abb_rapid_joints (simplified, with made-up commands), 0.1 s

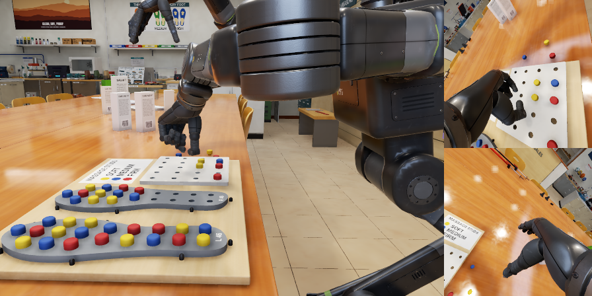R joints 112 27 -64 86 -113 102 -129, 582 -118 323, 0 0 -100, 100 0 0, 96, tips 15 -12 123, 21 106 124, 4 106 125, -13 107 122, -28 104 102. L joints 94 46 -89 117 70 -55 25, 470 72 51, 0 0 -100, -62 79 0, 12, tips 17 -28 106, 17 -66 108, 7 -44 74, -10 -40 66, -21 -39 59. Torso joints 179. Camera 346 770 230, 6 -97 -22, -100 -6 1
T_ROB_R: MoveAbsJ [112.5,26.7,-63.8,85.6,-113.1,102.1,-128.6], v10, fine, tool0;
T_ROB_R: g_MoveTo 96.0;
T_ROB_R: Set_thumb [14.9,-11.9,123.1];
T_ROB_R: Set_index [21.1,105.6,124.2];
T_ROB_R: Set_middle [3.9,106.2,125.3];
T_ROB_R: Set_ring [-12.6,106.7,121.6];
T_ROB_R: Set_little [-28.2,104.3,102.2];
T_ROB_L: MoveAbsJ [93.8,45.5,-89.1,117.0,70.3,-54.7,24.5], v10, fine, tool0;
T_ROB_L: g_MoveTo 11.6;
T_ROB_L: Set_thumb [17.4,-28.1,106.4];
T_ROB_L: Set_index [17.3,-65.8,108.2];
T_ROB_L: Set_middle [6.6,-43.6,74.3];
T_ROB_L: Set_ring [-10.2,-39.9,66.1];
T_ROB_L: Set_little [-21.5,-38.9,59.3];
Set_torso [179.0];

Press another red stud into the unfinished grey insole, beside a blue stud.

T_ROB_L: MoveAbsJ [93.4,36.8,-88.6,118.0,64.8,-58.4,33.9], v400, fine, tool0;
T_ROB_L: g_MoveTo 11.8;
T_ROB_L: Set_thumb [17.5,-27.3,106.1];
T_ROB_L: Set_index [17.0,-65.2,108.1];
T_ROB_L: Set_middle [6.6,-43.7,73.7];
T_ROB_L: Set_ring [-10.2,-39.8,66.0];
T_ROB_L: Set_little [-21.4,-39.3,59.2];
